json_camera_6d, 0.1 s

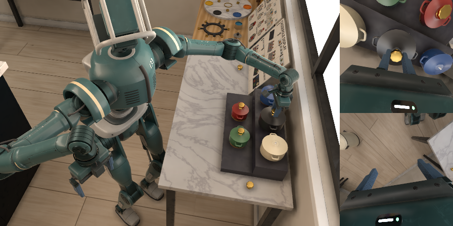R -230 207 930, -1 66 75, 63 -58 52, 110. L 486 -8 1379, -1 66 75, 2 -75 66, 31. Base. Camera 1216, 1 -66 -75
{"right": {"position": [-0.230, 0.207, 0.930], "rotation": [-0.778, -0.476, 0.411, 0.629, -0.581, 0.517], "gripper": 0.110}, "left": {"position": [0.486, -0.008, 1.379], "rotation": [-1.000, -0.019, 0.006, 0.018, -0.751, 0.660], "gripper": 0.031}, "base": [0.000, 0.000, 0.000]}

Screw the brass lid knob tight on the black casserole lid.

{"right": {"position": [-0.230, 0.207, 0.930], "rotation": [-0.778, -0.476, 0.410, 0.628, -0.581, 0.517], "gripper": 0.110}, "left": {"position": [0.486, -0.006, 1.380], "rotation": [-0.880, -0.361, 0.308, 0.474, -0.660, 0.583], "gripper": 0.000}, "base": [0.000, 0.000, 0.000]}
